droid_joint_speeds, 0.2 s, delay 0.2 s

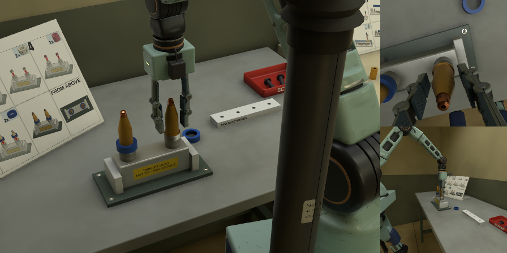R joints -23 30 -2 101 2 50 7, 490 181 143, -1 0 -100, 22 -98 -1, 48. Torso joints 405. Base. Camera -476 335 775, 82 -17 -55, -21 -98 -2

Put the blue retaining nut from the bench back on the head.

[0.00, -0.09, 0.00, -0.04, -0.01, 0.13, 0.01, 0.65, 0.000, 0.000, 0.000, 0.00]
